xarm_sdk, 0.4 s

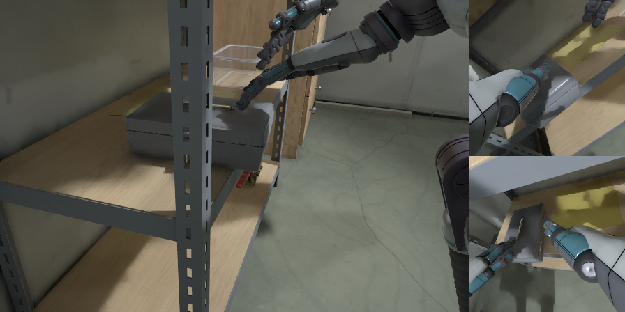R 399 -286 630, -36 73 -57, 89 8 -46, 33, tips 72 128 92, 37 173 125, 6 189 126. L 391 -79 535, 12 5 -99, -99 6 -12, 22, tips 73 -128 92, 42 -171 126, 7 -170 144. Camera 359 517 757, 22 -86 -45, -96 -27 4
right.set_servo_cartesian([399.1, -286.4, 629.6, -141.6, -42.9, 66.8])
right.set_gripper_position(236)
right.move_thumb(72.0, 127.8, 91.6)
right.move_index(37.0, 172.9, 125.0)
right.move_middle(6.3, 189.5, 126.1)
left.set_servo_cartesian([391.4, -78.7, 535.1, -173.3, 3.2, -93.2])
left.set_gripper_position(157)
left.move_thumb(73.1, -128.0, 91.5)
left.move_index(42.1, -171.1, 125.5)
left.move_middle(6.8, -169.7, 143.7)

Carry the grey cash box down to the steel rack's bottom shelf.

right.set_servo_cartesian([404.6, -277.6, 622.8, -133.2, -46.6, 59.6])
right.set_gripper_position(237)
right.move_thumb(72.0, 127.7, 91.5)
right.move_index(37.7, 176.2, 120.5)
left.set_servo_cartesian([381.1, -62.5, 556.3, -180.3, -12.4, -90.0])
left.set_gripper_position(253)
left.move_thumb(74.1, -127.0, 92.6)
left.move_index(38.1, -177.1, 119.5)
left.move_middle(6.2, -189.5, 126.2)
